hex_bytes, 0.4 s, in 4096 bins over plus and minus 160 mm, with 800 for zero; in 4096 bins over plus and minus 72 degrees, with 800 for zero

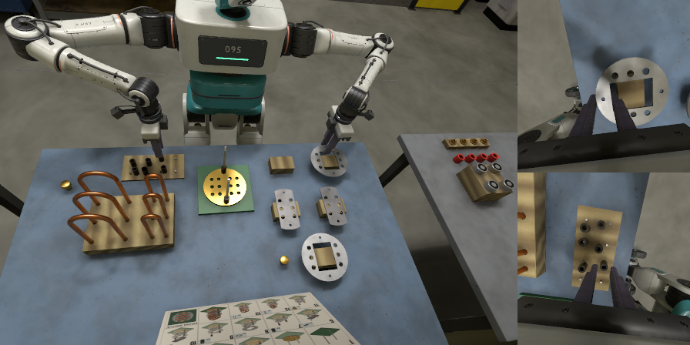R -230 802 572, 0 100 0, -14 0 99, 27. L 392 821 668, -1 100 0, 14 0 -99, 32. Base. Camera 872, 12 84 53, 99 -15 0

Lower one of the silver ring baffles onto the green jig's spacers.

800800800800800800CA67DF80E7BB800800800D7A800800800
